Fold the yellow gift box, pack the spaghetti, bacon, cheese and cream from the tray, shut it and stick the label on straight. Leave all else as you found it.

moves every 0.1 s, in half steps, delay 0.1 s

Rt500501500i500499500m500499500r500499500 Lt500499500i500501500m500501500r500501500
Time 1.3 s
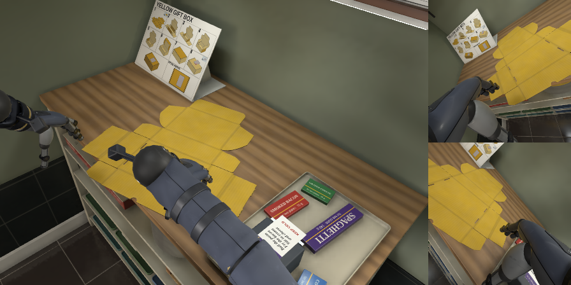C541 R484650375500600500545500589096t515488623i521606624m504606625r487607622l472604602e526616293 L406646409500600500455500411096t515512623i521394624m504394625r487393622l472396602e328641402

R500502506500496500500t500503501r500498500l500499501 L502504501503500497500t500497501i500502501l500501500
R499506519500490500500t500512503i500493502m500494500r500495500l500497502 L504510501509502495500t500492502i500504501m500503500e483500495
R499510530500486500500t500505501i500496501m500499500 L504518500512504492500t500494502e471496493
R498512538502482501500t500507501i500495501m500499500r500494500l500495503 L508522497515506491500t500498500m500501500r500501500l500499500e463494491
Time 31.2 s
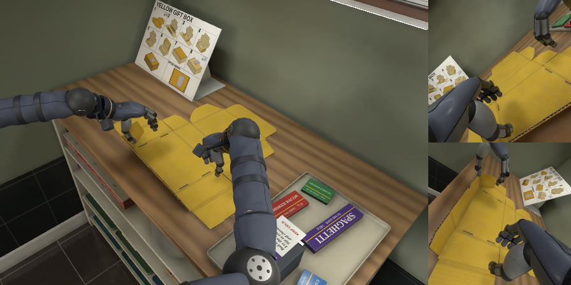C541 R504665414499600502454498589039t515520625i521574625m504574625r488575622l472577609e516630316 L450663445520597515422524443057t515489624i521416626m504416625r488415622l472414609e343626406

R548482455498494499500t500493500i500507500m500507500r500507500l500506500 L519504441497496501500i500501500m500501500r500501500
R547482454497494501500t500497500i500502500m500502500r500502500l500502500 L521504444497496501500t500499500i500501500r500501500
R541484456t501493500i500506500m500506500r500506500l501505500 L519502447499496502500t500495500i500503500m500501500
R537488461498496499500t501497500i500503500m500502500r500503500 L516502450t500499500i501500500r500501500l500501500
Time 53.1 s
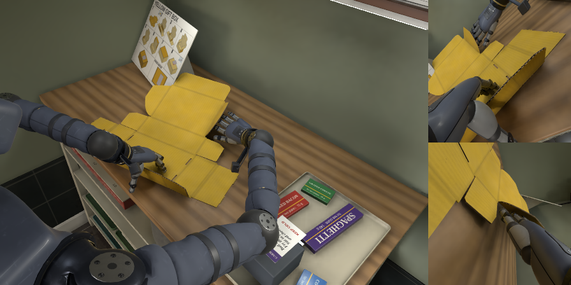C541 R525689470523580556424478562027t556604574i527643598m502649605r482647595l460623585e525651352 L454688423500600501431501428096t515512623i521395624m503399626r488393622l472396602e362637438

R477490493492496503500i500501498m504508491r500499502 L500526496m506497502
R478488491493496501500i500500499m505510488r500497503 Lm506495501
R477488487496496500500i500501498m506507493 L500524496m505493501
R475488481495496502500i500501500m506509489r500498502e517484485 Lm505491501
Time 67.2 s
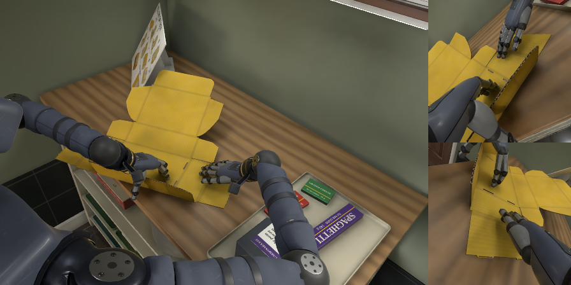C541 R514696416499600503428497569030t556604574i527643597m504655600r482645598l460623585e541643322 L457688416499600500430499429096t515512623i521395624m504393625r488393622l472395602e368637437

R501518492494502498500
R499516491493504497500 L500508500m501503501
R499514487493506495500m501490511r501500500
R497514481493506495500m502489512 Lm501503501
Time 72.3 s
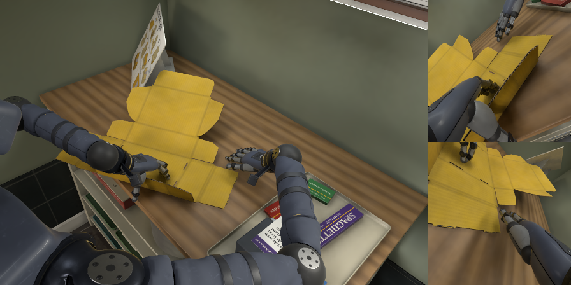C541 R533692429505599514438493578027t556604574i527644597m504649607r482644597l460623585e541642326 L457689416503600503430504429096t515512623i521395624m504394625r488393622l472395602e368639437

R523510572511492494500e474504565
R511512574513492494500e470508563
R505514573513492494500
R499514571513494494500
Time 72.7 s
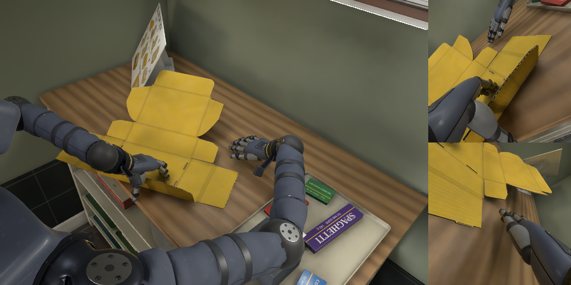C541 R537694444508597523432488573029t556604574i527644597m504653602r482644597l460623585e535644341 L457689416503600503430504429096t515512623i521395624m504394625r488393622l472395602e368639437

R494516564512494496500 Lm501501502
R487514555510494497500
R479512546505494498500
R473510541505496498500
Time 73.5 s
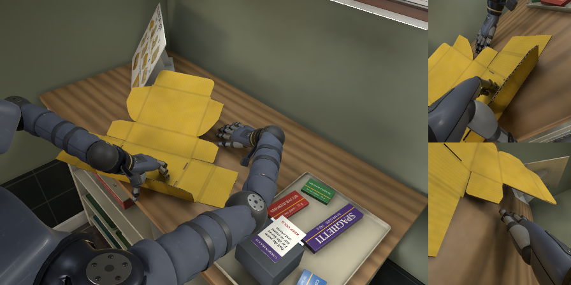C541 R526697465509594534426483566029t556604574i527644597m504653602r482644597l460623585e520647361 L457689416503600503430504429096t515512623i521395624m504394625r488393622l472395602e368639437

R460510529500498500500
R461506523
R461504521
R463506517e496498505
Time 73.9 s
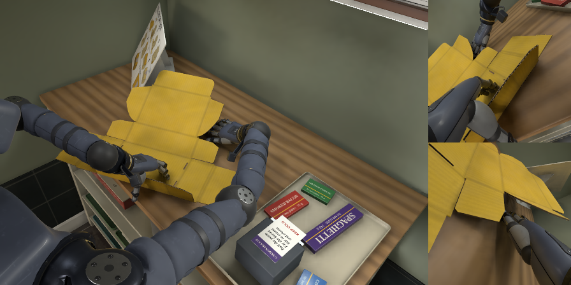C541 R517697470508594534425483564029t556604574i527644597m504653602r482644597l460623585e515647366 L457689416503600503430504429096t515512623i521395624m504394625r488393622l472395602e368639437

R462506515
R466504514
R469504513
R475506509
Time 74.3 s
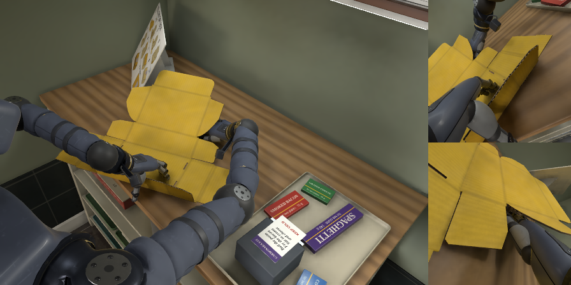C541 R509698473508594534426483565029t556604574i527644597m504653602r482644598l460623585e513647367 L457689416503600503430504429096t515512623i521395624m504394625r488393622l472395602e368639437

R483506506
R494504504
hold
Lm501499501
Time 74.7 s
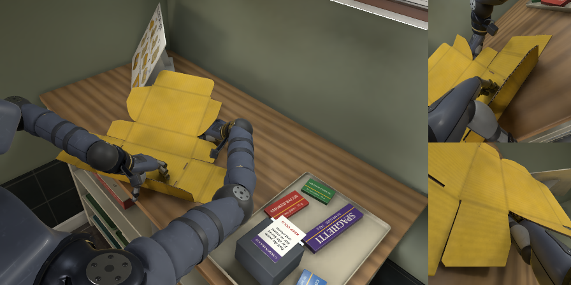C541 R505698474508594534426483564029t556604574i527644597m504653602r482644597l460623585e513648367 L457689416503600503430504429096t515512623i521395624m504394625r488393622l472395602e368639437

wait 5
Lm501499502
R501500503499500502500
R500496504499500504500
R500490504500500506500
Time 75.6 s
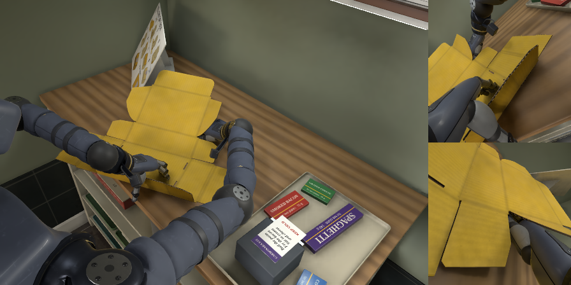C541 R505698474508594534425482564029t556604574i527644597m504653602r482644597l460623585e513648367 L457689416503600503430504429096t515512623i521395624m504394625r488393622l472395602e368639437

R499484504499498508500
R498484499496498509500
R498486499497498507500
R499488497498498506500 Lm501499502
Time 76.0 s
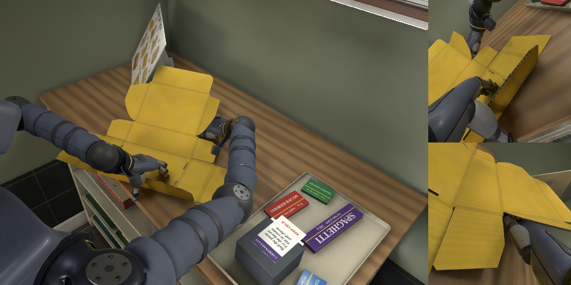C541 R504694473502594534426479564029t556604574i527644597m504653602r482644597l460623585e513647367 L457689416503600503430504429096t515512623i521395624m504394625r488393622l472395602e368639437

R499490497t499500500
R498490495497498501500
R497490492497496501500
R497490490497494501500t501500500 Lm501499502
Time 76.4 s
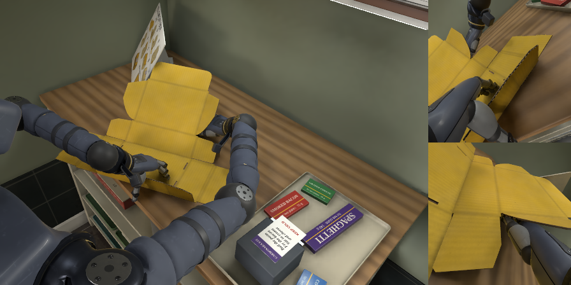C541 R503692472500595533426478563029t554604575i527644597m504653602r482644598l460623585e514646366 L457689416503600503430504429096t515512623i521395624m504394625r488393622l472395602e368639437

R496492490499494502500t501500499
R496494490499494502500t503500499 L500524500
R496494490499494502500t504499499
R497496492500494500500 Lm501499502
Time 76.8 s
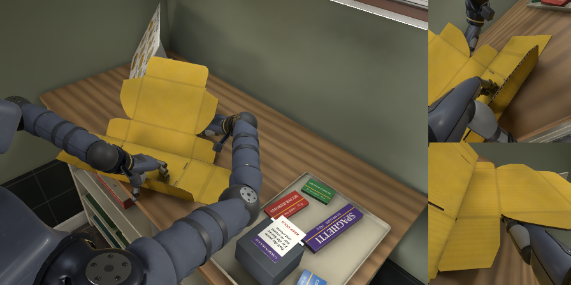C541 R502689469498595532423478560028t551605575i527644597m504653602r482644598l460623585e517646364 L457689416503600503430504429096t515512623i521395624m504394625r488393622l472395602e368639437

R496496490501494496500t506499499 L499526502
R496496490501492496500
R496496488501492496500t506498499 L499524502m502498502
R496496488502492494500t505499499
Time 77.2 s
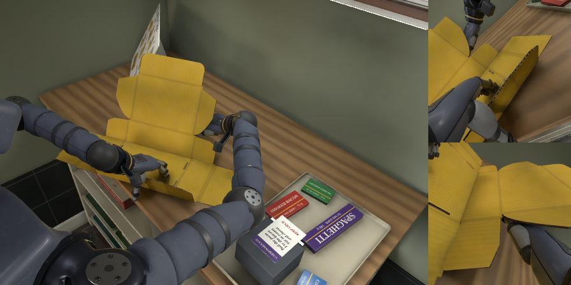C541 R501687467498595532420479557029t554605575i527644597m504653602r482644598l460623585e519645363 L457688416503600503430504429096t515512623i521395624m504394626r488393622l472395602e368639437

R494496487502492494500t506498499e517492485
R494496487502492494500
R494496487502494494500t505498499 Lm502497501
R494498487501494496500t505498499
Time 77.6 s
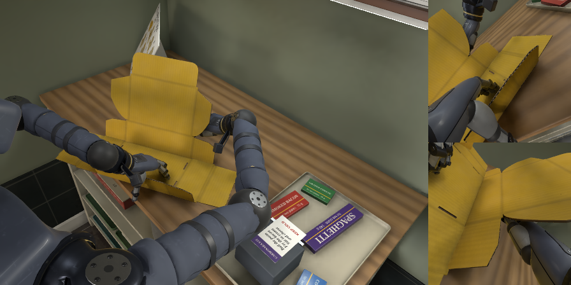C541 R500685464499594534417481552029t556604574i527644597m504653602r482644598l460623585e522644360 L457688416503600503430504428096t515512623i521395624m504394626r488393622l472395602e368639437

R494498487503494497500 Lm501497500
R496500488504496495500
R496502488501496496500t506498500
R498504488501496496500t506498500
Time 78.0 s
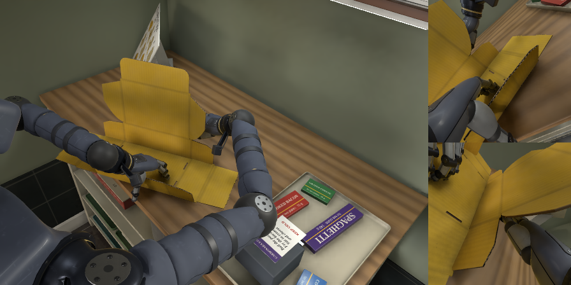C541 R498683461501593536415482549030t557603574i527644597m504653602r482644597l460623585e524644357 L457689416502600503430504428096t515512623i521395624m504394625r488393622l472395602e368639437

R499504491t503499500
R500504494501498498500t500500499
Rt500500499
Rt501500499
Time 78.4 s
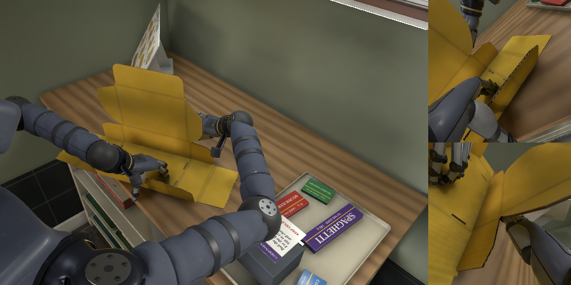C541 R497683459502593536414483548030t557603574i527644597m504653602r482644598l460623585e526644355 L457689416502600503430504428096t515512623i521395624m504393625r488393622l472395602e368639437

Rt504499500
hold
Rt502500500
Rt500500499
Rt501500499
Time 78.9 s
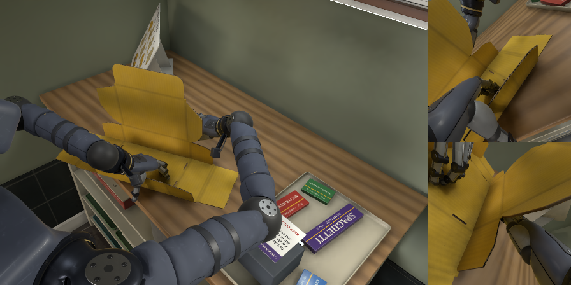C541 R497683459502593536414483548030t556604575i527644597m504653602r482644598l460623585e526644355 L457689416502600503430504428096t515512623i521395624m504393625r488393622l472395602e368639437

Rt500501499
hold
Rt503499499
hold
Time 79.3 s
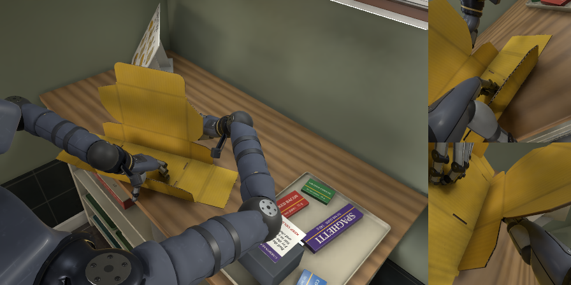C541 R497683459502593536414483548028t553605574i527644597m504653602r482644597l460623585e526644355 L457689416502600503430504428096t515512623i521395624m504393625r488393622l472395602e368639437

Rt505498500
hold
Rt503499500
R502504501t504498500
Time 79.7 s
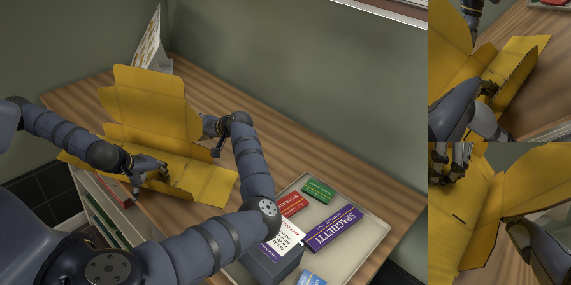C541 R497683459502593536414483548029t555604574i527644597m504653602r482644598l460623585e526644355 L457689416502600503430504428096t515512623i521395624m504393625r488393622l472395602e368639437

R501504496501498498500
R499506491 Lm502498502
R497506486501496498500t503499500
R496508483501496496500t504499500
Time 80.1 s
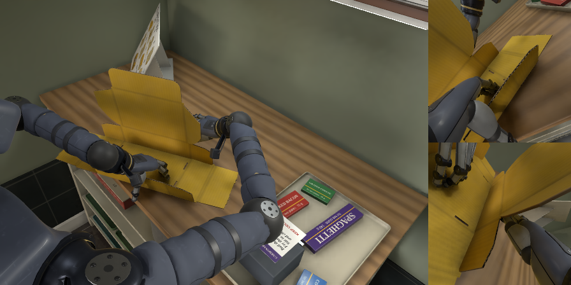C541 R497683457502593536413484547030t555604574i527644597m504653602r482644598l460623585e527644354 L457689416502600503430504428096t515512623i521395624m504393625r488393622l472395602e368639437

R497508486501496496500
R496508488 Lm501498501
R496508488500496500500
R496510488t505498500
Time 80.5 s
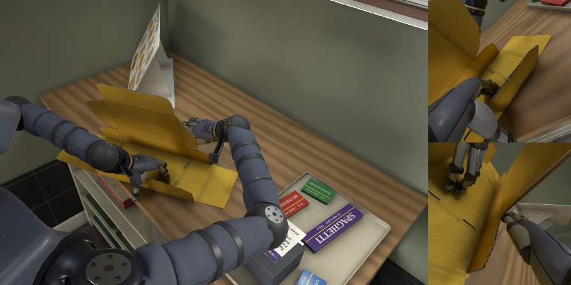C541 R495684454503593537412485545029t555604574i527644597m504653602r482644598l460623585e529644351 L457688416502600503430504428096t515512623i521395624m504394625r488393622l472395602e368639437

R496510488499496497500
R496512488t507497500
R498514488501496498500
R497514490501496498500t507497500
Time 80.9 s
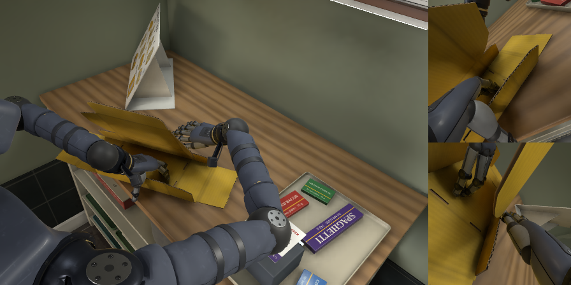C541 R494685451503593537411486544029t554604574i527644597m504653602r482644598l460623585e530645349 L457689416502600503430504428096t515512623i521395624m504392625r488393622l472395602e368639437

R500512494t507497501 Lm501500501
R501510496
Lm501501501
L499524502m501501502
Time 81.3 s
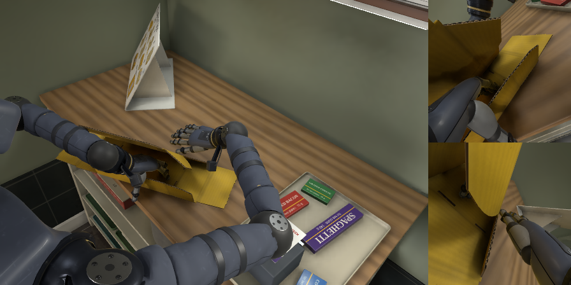C541 R493686449503593537411486543029t555604574i527644597m504653602r482644598l460623585e531646347 L457689416502600503430504429096t515512623i521395624m504392625r488393622l472395602e368639437

Lm501502502
hold
hold
Lm500503502
hold
hold
Lm500504503
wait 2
Rt506497500 L499526502
Lm501504502
Lm501504502
hold
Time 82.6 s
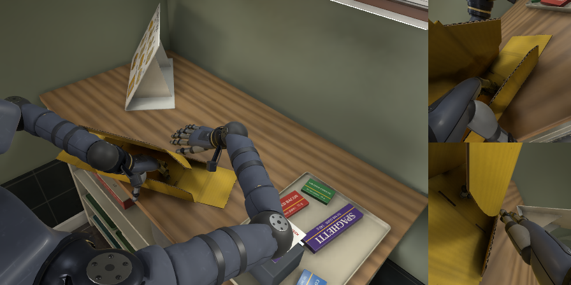C541 R493686449503593537411486543030t556603574i527644597m504653602r482644598l460623585e531646347 L457689416503600503430504429096t515512623i521395624m504393625r488393622l472395602e368639437

Rt504498500 Lm501505502
hold
Rt505498501
R501504503500498500500t506498501
Rt505498501 Lm500505503
Rt504498500
hold
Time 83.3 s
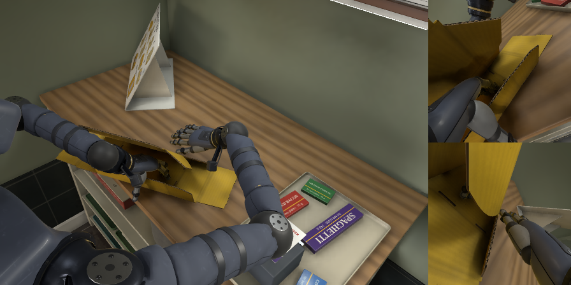C541 R493686449503593536411486543030t556604575i527644597m504653602r482644598l460623585e531646347 L458689416503600503430504429096t515512623i521395624m504393625r488393622l472395602e368639437

hold
Rt506498500
hold
Rt504498500
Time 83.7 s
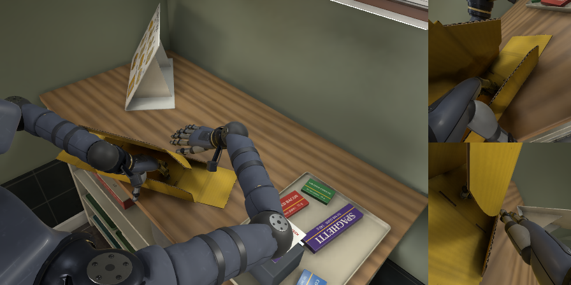C541 R493687449503593537411486543030t555604574i527644597m504653602r482644598l460623585e531646347 L458689416503600503430504429096t515512623i521395624m504393625r488393622l472395602e368639437

Rt501499500
hold
Rt499500500
hold
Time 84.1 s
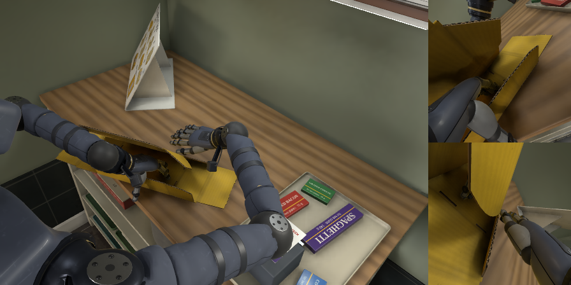C541 R493687449503593537410486542030t554604574i527644597m504653602r482644597l460623585e531646347 L458689416503600503430504429096t515512623i521395624m504393625r488393622l472395602e368639437

Rt499501500
Rt499501500 Lm501506502
hold
Rt497501500
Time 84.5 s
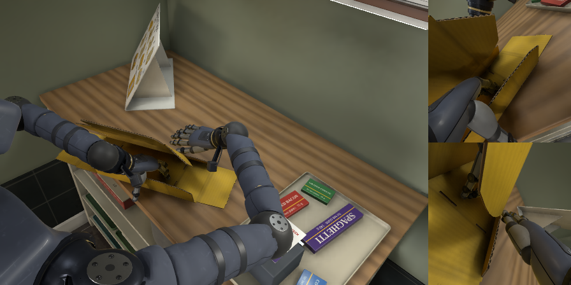C541 R493687449503593537410486542028t551605574i527644597m504653602r482644598l460623585e531646347 L458689416503600503430504429096t515512623i521395624m504393625r488393622l472395602e368639437

hold
hold
hold
Rt502499501
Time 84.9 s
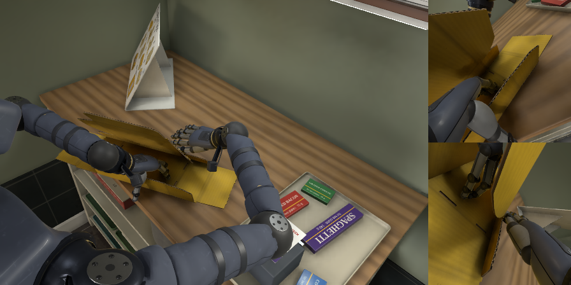C541 R493687449503593537410486542027t547607574i527644597m504653602r482644598l460623585e531646347 L458689416503600503430504429096t515512623i521395624m504393625r488393622l472395602e368639437

hold
Rt503499501
Lm501506503
R503504503t504499500
Rt504498500
Rt505498500
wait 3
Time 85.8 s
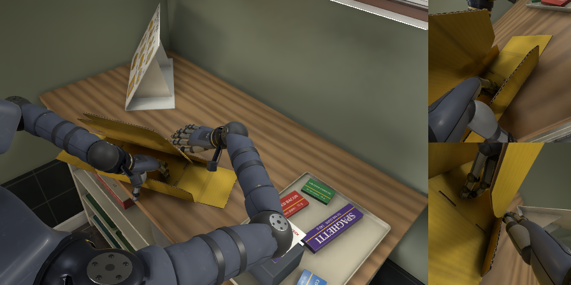C541 R493686449503593537410486542027t548606574i527644597m504653602r482644598l460623585e531646347 L458689416503600503430504429096t515512623i521395624m504393625r488393622l472395602e368639437

hold
hold
Rt504499501
Rt503499501
hold
Rt504498500 Lm500506503
Rt506498500
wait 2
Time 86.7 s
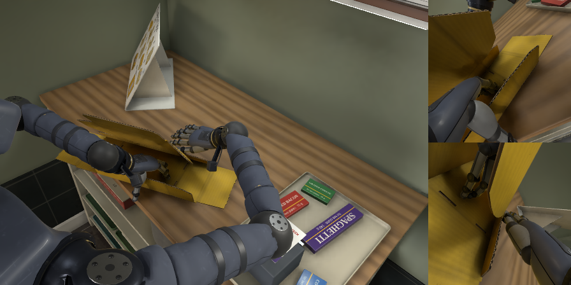C541 R493686449503593537411486542028t549606574i527644597m504653602r482644598l460623585e531646347 L458689416503600503430504429096t515512623i521395624m504393625r488393622l472395602e368639437

hold
hold
hold
Rt503499500
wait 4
Rt503499500
Rt502499500 Lm501507502
hold
Rt502500500
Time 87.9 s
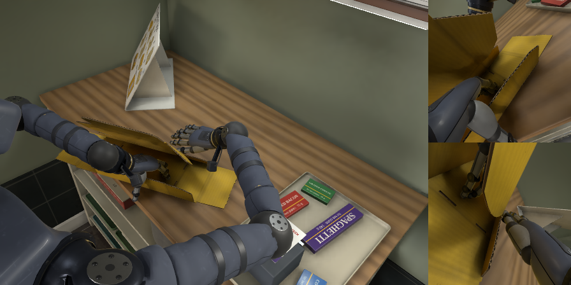C541 R493687449503593537410486542028t550605574i527644597m504653602r482644597l460623585e531646347 L458689416503600503430504429096t515512623i521395624m504393625r488393622l472395602e368639437

Rt501500500
hold
Rt502499500
hold
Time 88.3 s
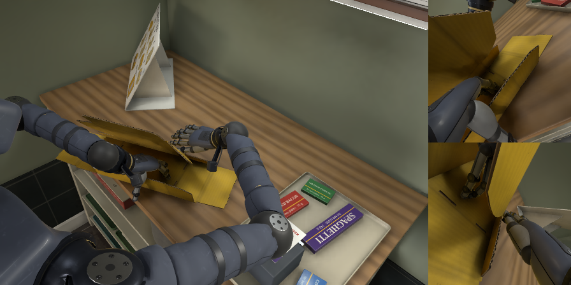C541 R493687449503593537410486542027t549606574i527644597m504653602r482644598l460623585e531646347 L458689416503600503430504429096t515513623i521395624m504394625r488393622l472395602e368639437

hold
hold
Rt502500500 Lm500506503
hold
hold
Rt503499500
hold
hold
Rt505498500 Lm501506503
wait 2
Rt504499500
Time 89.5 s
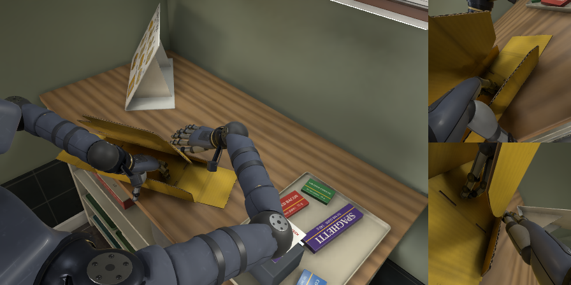C541 R493687449503593537410486542028t549605574i527644597m504653602r482644597l460623585e531646347 L458689416503600503430504429096t515513623i521395624m504393625r488393622l472395602e368639437

Rt503499500
Rt502500500 Lm501506502
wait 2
Rt502499500
hold
Rt503499500
Rt503499500
hold
Rt502499500
hold
Rt502500500
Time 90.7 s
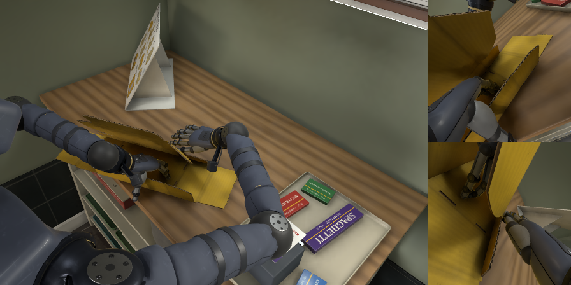C541 R493687449503593537410486542028t549606574i527644597m504653602r482644597l460623585e531646347 L458689416503600503430504429096t515513623i521395624m504394625r488393622l472395602e368639437

Rt502500500 Lm500506503
Rt503499500
Rt502499500
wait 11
Lm501507502
hold
hold
hold
Lm501506503
Rt503499500
Rt502500501
Rt503499500
Rt502499500
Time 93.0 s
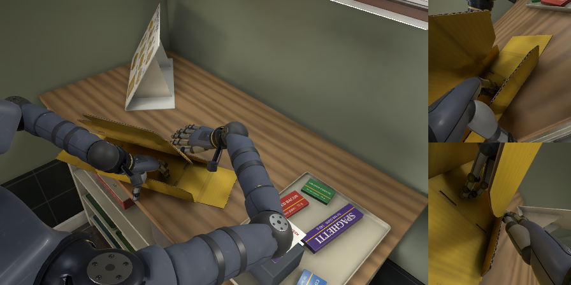C541 R493687449503593537410486542027t549606574i527644597m504653602r482644598l460623585e531646347 L458689416503600503430504429096t515513623i521395624m504393625r488393622l472395602e368639437

hold
Rt501500500
Rt501500501
hold
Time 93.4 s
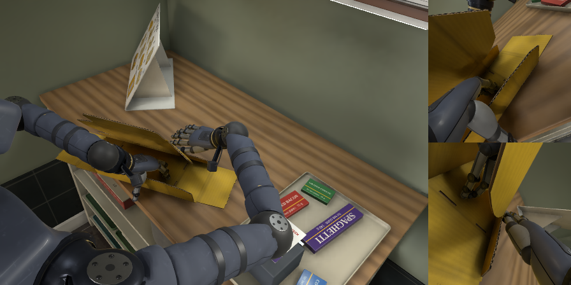C541 R493687449503593537410486542027t548606574i527644597m504653602r482644598l460623585e531646347 L458689416503600503430504429096t515513623i521395624m504393625r488393622l472395602e368639437

hold
Rt502499500
Rt503499500
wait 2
Rt504499500 Lm500507503
hold
Rt504499500
Rt504499500
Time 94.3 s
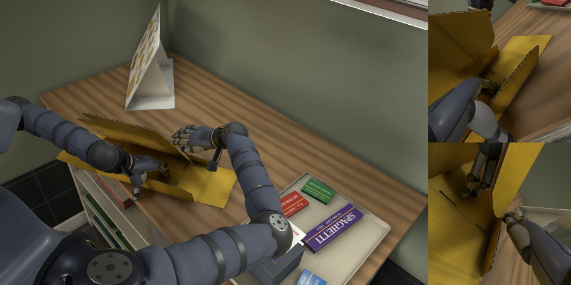C541 R493687449503593537410486542027t548606574i527644597m504653602r482644598l460623585e531646347 L458689416503600503430504429096t515513623i521395624m504393625r488393622l472395602e368639437

Rt505499500
Rt505498500
Rt507497500
hold
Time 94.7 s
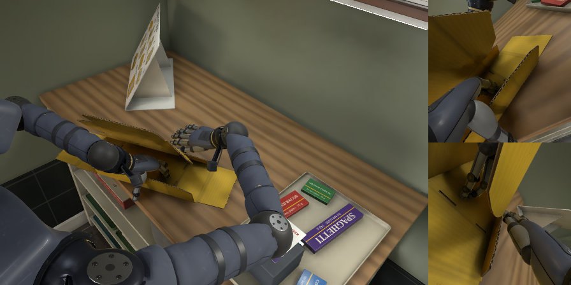C541 R493687449503593537411486542027t549606574i527644597m504653602r482644598l460623585e531646347 L458689416503600503430504429096t515513623i521395624m504394625r488393622l472395602e368639437

Rt507498500 Lm501507503
hold
Rt504499500
hold
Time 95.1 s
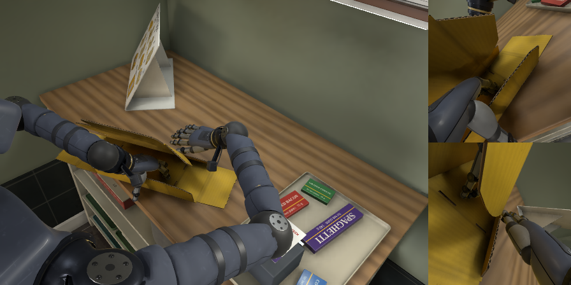C541 R493687449503593537411486543028t552605574i527644597m504653602r482644597l460623585e531646347 L458689416503600503430504429096t515513623i521395624m504394625r488393622l472395602e368639437

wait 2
Rt502499499
hold
Rt501500500
Rt503500500
Rt502500500
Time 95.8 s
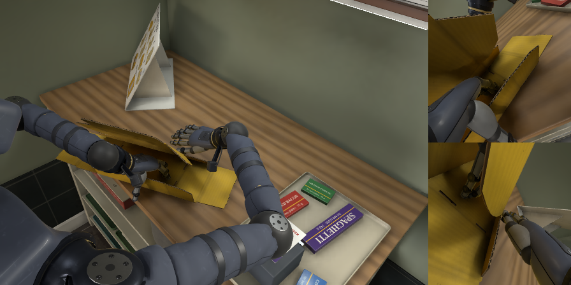C541 R493687449503593537410486542028t551605574i527644597m504653602r482644598l460623585e531646347 L458689416503600503430504429096t515513623i521395624m504394625r488393622l472395602e368639437

Rt501499500
Rt503498500
Rt502499500
Rt502500500
hold
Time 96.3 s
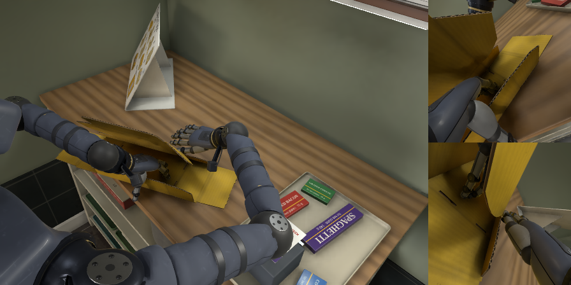C541 R493687449503593537410486542028t550605574i527644597m504653602r482644597l460623585e531646347 L458689416503600503430504429096t515513623i521395624m504394625r488393622l472395602e368639437

Rt500500501
R501504503 Lm500506502
R499506502t502499500
R500508500
R500508500t506498500
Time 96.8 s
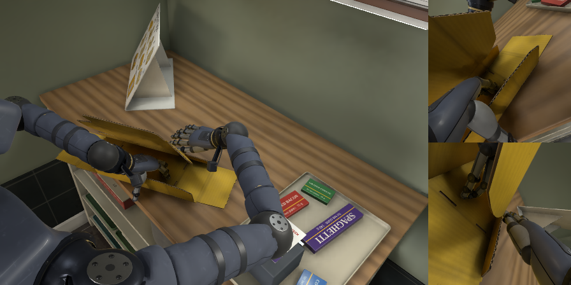C541 R493687449503593537410486542027t548606575i527644597m504653602r482644598l460623585e531646347 L458689416503600503430504429096t515513623i521395624m504394625r488393622l472395602e368639437

R498508499t506498500
R498508499
R500506500500502500500
Rt504499500 Lm501506503
